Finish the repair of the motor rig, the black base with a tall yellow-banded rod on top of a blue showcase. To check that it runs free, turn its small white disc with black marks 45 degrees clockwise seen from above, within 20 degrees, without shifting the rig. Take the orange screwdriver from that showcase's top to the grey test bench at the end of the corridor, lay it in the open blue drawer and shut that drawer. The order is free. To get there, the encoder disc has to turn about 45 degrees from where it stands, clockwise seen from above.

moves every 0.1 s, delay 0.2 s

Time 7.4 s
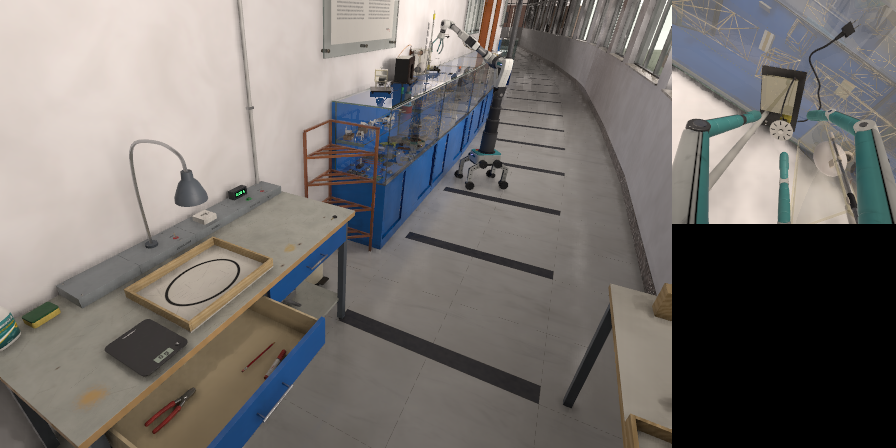C529 R789593999485597518452509413080t500454700i540523699m460523699e858561999

R490511505495504502500
R489511505495504502500
R489512506495504502500
R488512505496504502500
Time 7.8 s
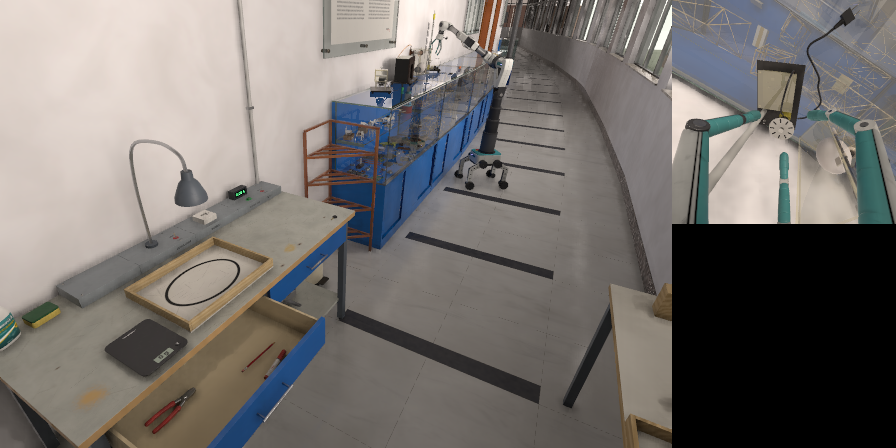C529 R785596999484598514449504414080t500453700i540523699m460523699e856562999

R489511504496504502500
R489510503496504502500
R490509504496504502500
R491509504496503501500
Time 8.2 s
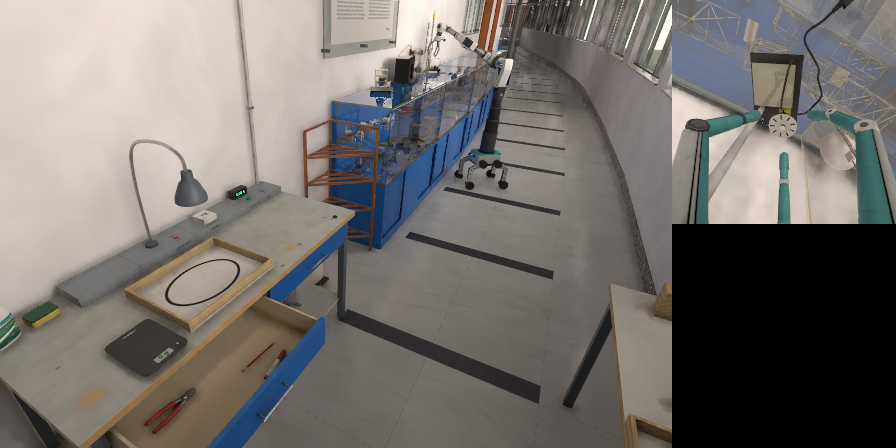C529 R781600999483598510445499416080t500453700i540523699m460523699e855564999

R493508503496503501500
R495506502497502501500
R498503501
R500501500
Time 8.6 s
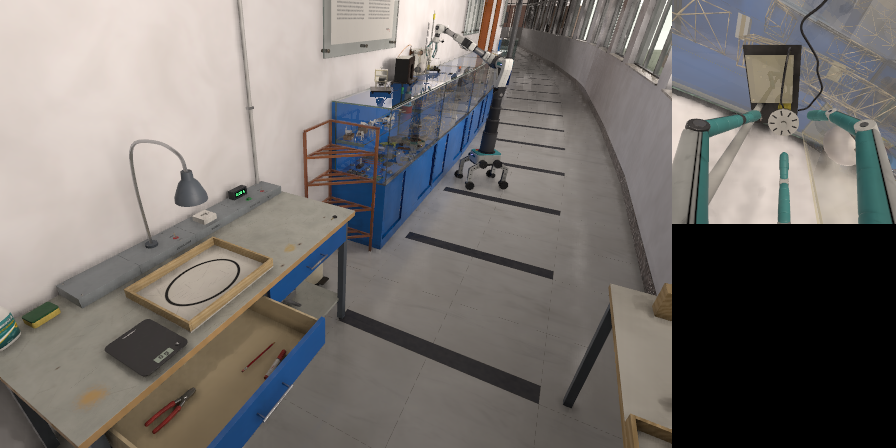C529 R777605999482598506441494419080t500453700i540523699m460523699e853566999

hold
hold
hold
R501500498
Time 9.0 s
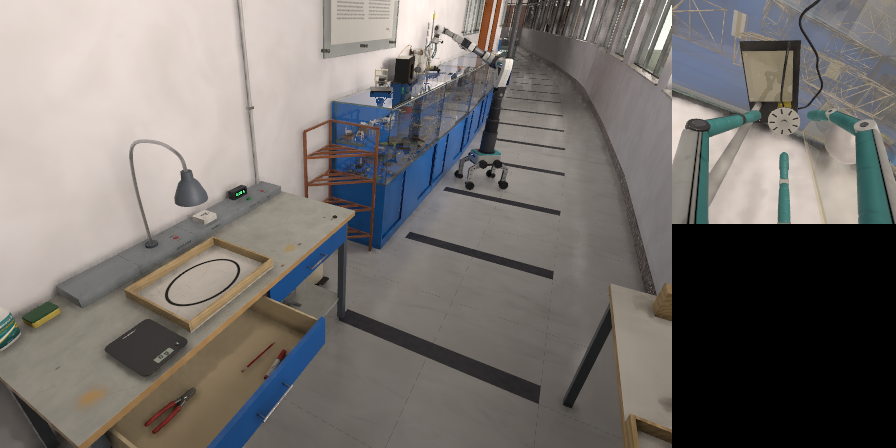C529 R775606999482598504440493420080t500453700i540523699m460523699e853566999

R501502498500499500500
R500504498500498500500
R500506499500497500500
R500507499500496500500
R500508500500496500500
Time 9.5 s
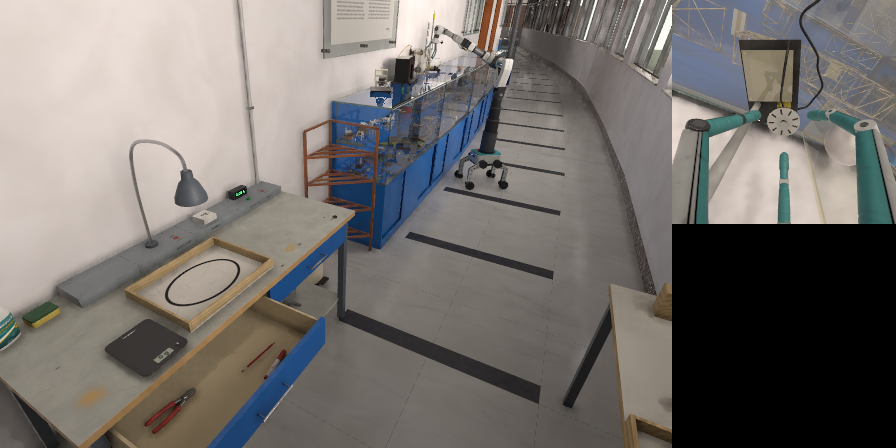C529 R775607999482598504442493419080t500453700i540523699m460523699e853566999

R500509499500496500500
R500509499500496500500
R500509499500496500500
R500508499500496500500
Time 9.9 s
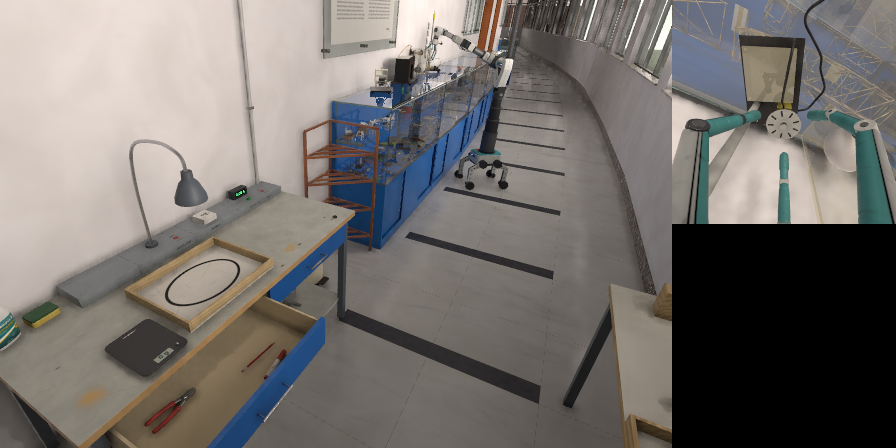C529 R774610999482598503445493417080t500453700i540523699m460523699e852568999

R500508499500496499500
R500507499500496499500
R500506499
R500505499500497500500
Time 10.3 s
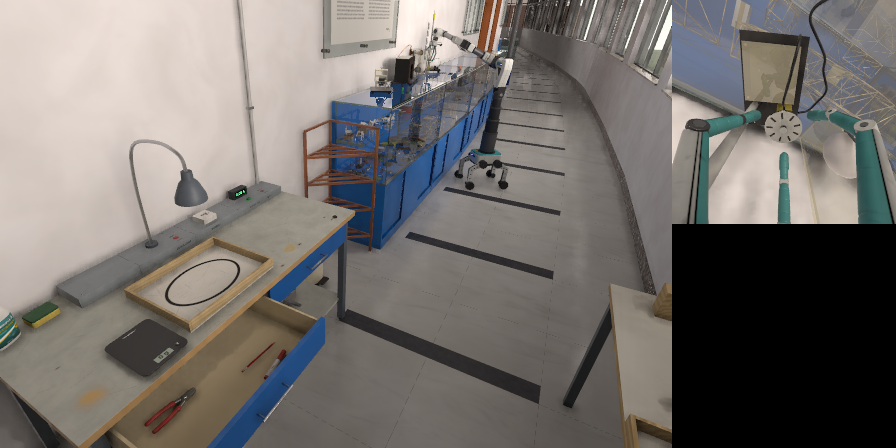C529 R774614999482598502449493414080t500453700i540523699m460523699e852569999

hold
hold
R502499499
hold
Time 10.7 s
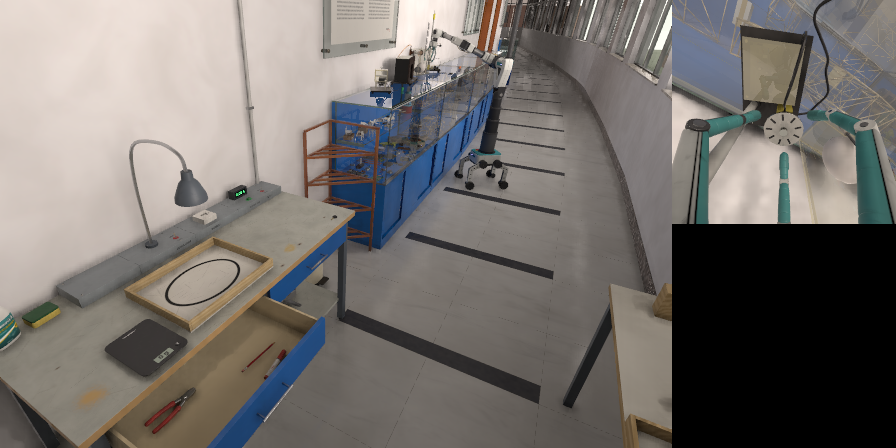C529 R773616999483598501452493413080t500453700i540523699m460523699e851570999

hold
Rt500506500i495497500m505497500
Rt500511500i490494500m510494500
Rt500512500i490494500m510494500
Rt500511500i490494500m510494500
Rt500504499i495497499m505497499
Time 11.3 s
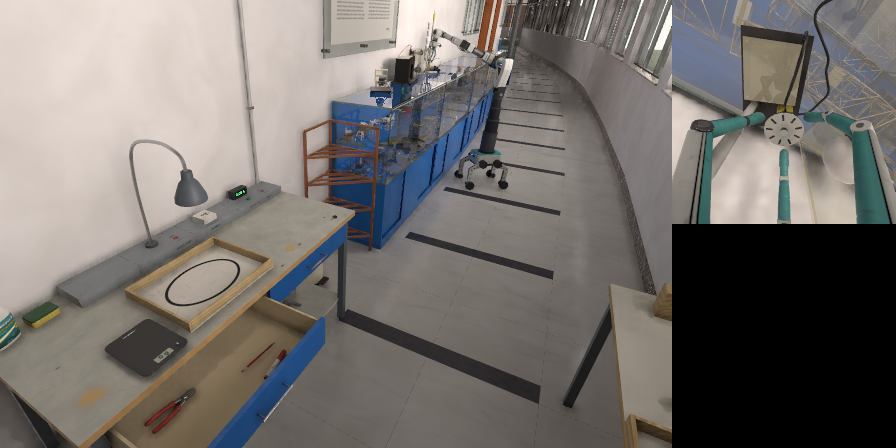C529 R773616999483598501452493413063t500462700i533519699m467519699e851570999

Rt500504499i496498499m504498499
Rt500503499
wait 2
R502498498500503500500
R502499498500506500500
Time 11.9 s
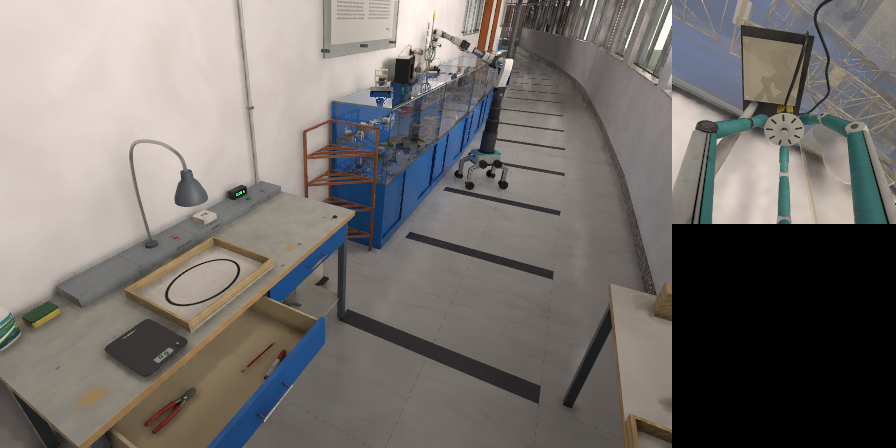C529 R773616999483598501452493413053t500467699i528517699m472517699e851570999

R502499498500508500500
R502499498500509500500
R502498498500509500500
R502498498500509500500
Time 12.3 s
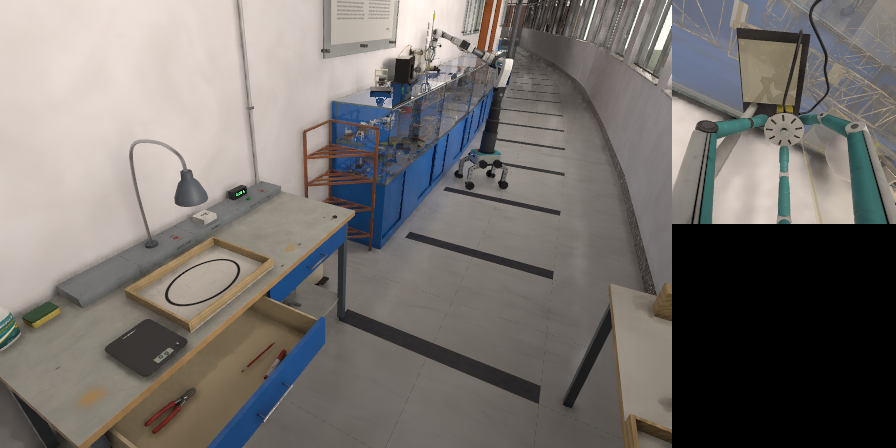C529 R773616999483598502446493416053t500467699i528516699m472517699e851570999

R502498498500509500500
R502499498500509500500
R502499498500509500500
R502498498500509500500i498498499m503497499
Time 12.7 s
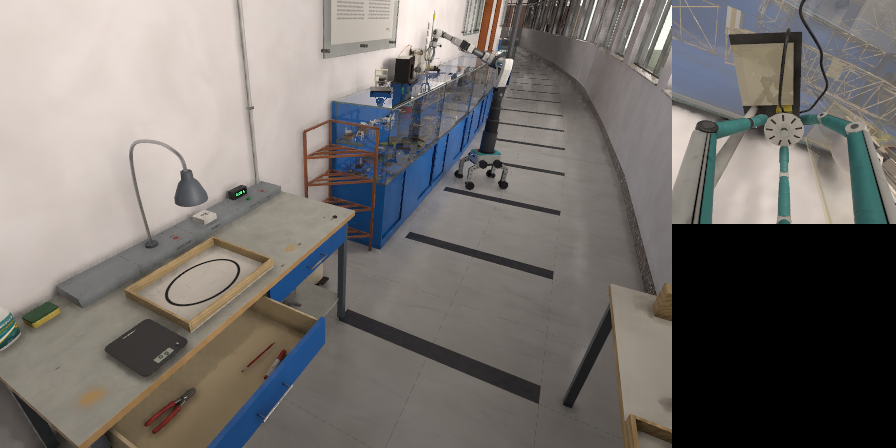C529 R773616999483599504438492422053t500467699i528516699m472517699e851571999

R502498498500509500500
R503498498500508500500
R503498498500508500500
R503498498501508500500
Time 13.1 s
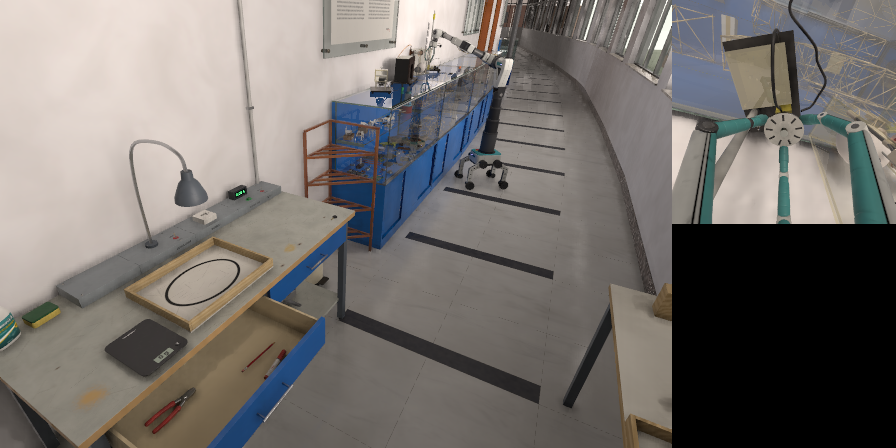C529 R773616999484599506430492429053t500467699i528516699m471516699e850572999

R502498498501506500500
hold
R502498499500501500500
hold
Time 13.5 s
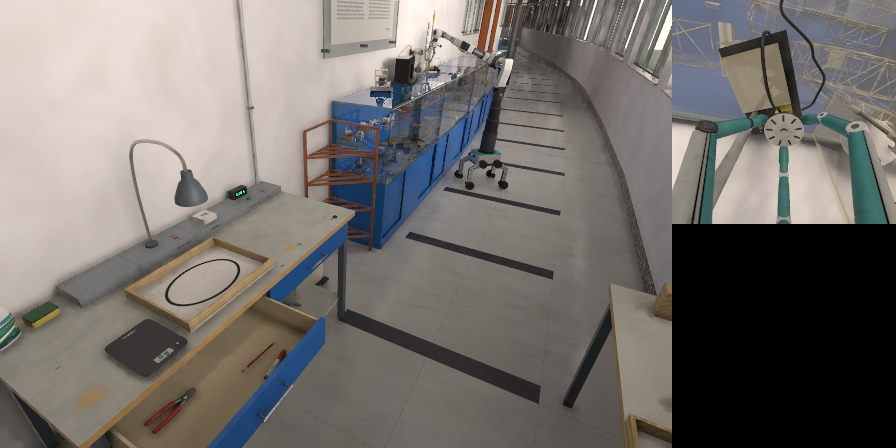C529 R773616999484598507425493435053t500467699i528516699m471516699e850572999

hold
hold
R502498498500503500500
R502498498500506500500
R502498498500508500500
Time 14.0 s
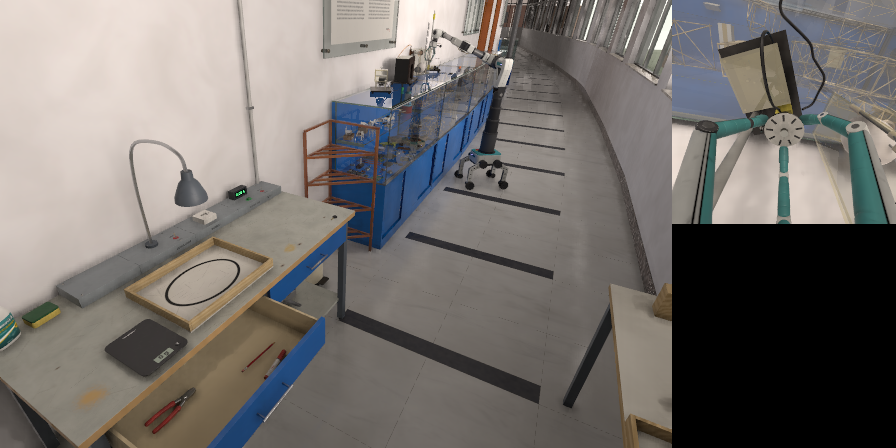C529 R773616999484599507424493435053t500467699i528516699m471516699e850572999

R503498498500509500500
R503498498500509500500
R502498498500509500500
R502498498500509500500
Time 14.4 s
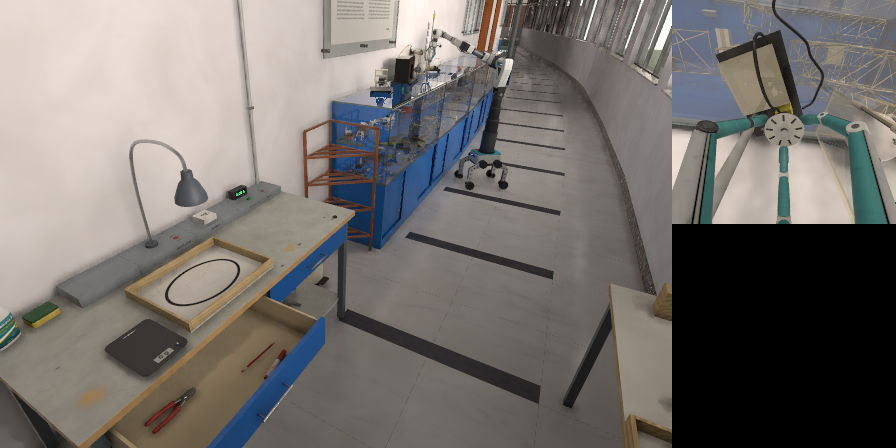C529 R773616999485599509419493442053t500467699i528516699m471516699e850573999

R502498498500509500500
R503498498500509500500
R503498498500509500500
R502498499500509500500
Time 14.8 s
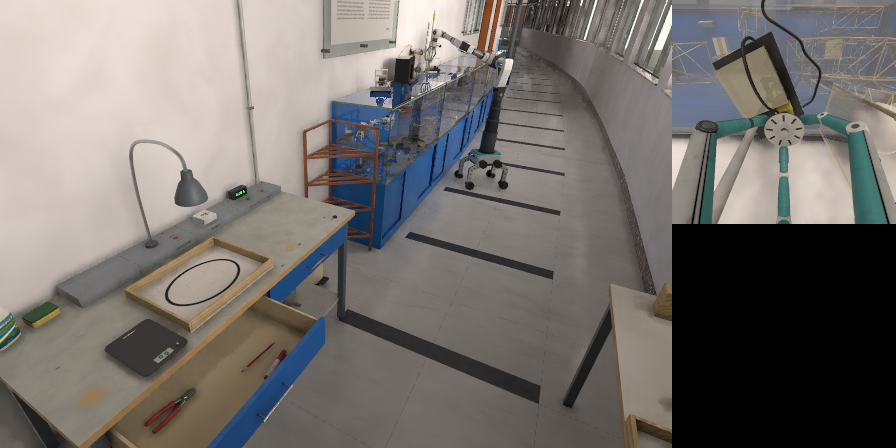C529 R773616999486599510413493451053t500467699i528516699m471516699e850573999

R502498499500509500500
R502498499500508500500
R502498498500508501500
R502498498500509501500
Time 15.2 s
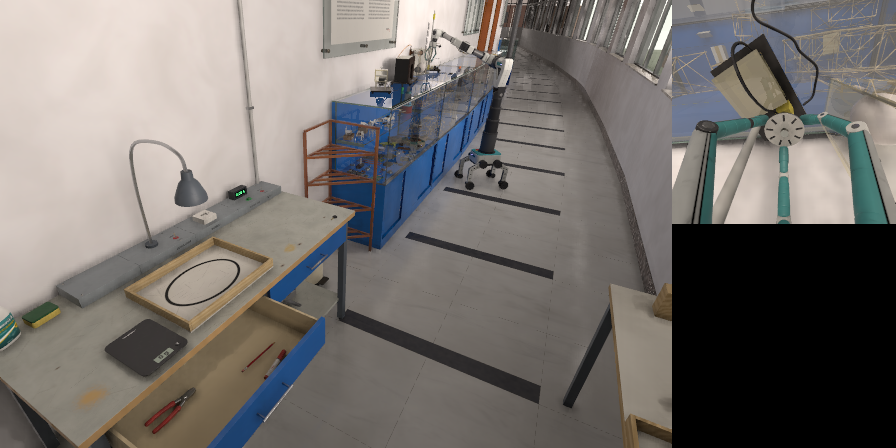C529 R773616999488599511409493460053t500467699i529516699m471516699e850574999

R502498498500509500500
R502498498500506500500
hold
hold
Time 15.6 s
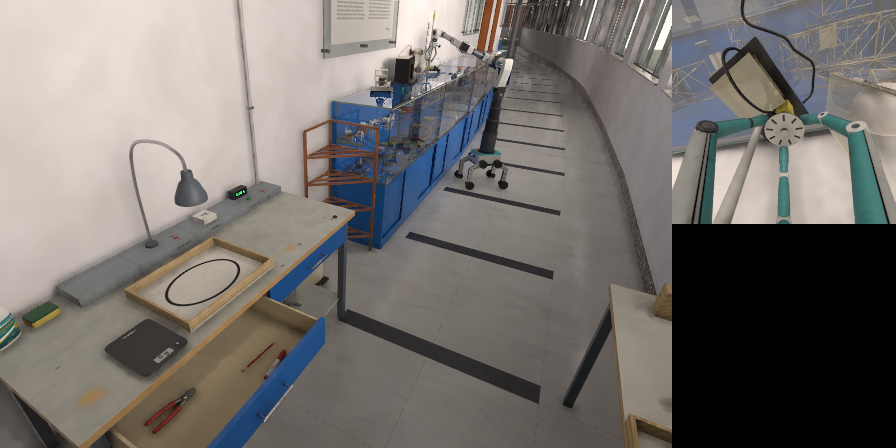C529 R773616999488598513405493470053t500467699i529516699m471516699e849574999

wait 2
Rt500502500i498499500m503498500
Rt500501500i499500500m501500500
Rt500499500i501500500m499500500
Rt500499500i501500500m499500500
Rt500498500i502501500m498501500
Rt500497500i502501500m498501500
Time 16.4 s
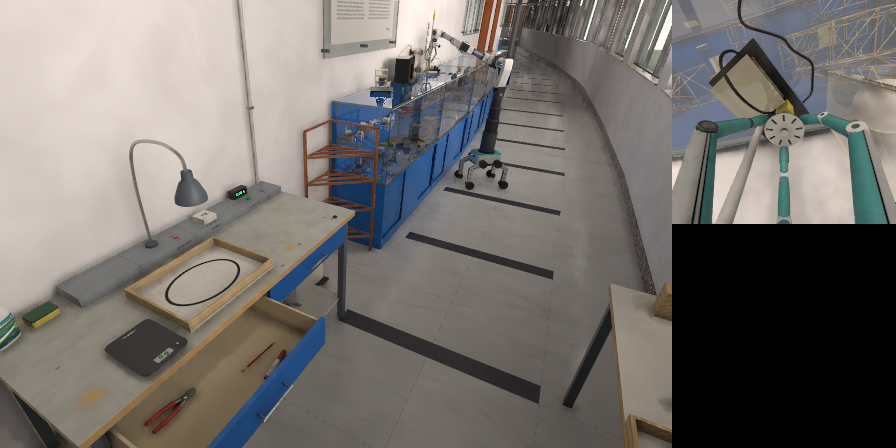C529 R773616999489599513404493472055t500466699i529517699m471517699e849574999

Rt500494500i505503500m495503500
R502499499t500490500i509505500m491505500
hold
hold
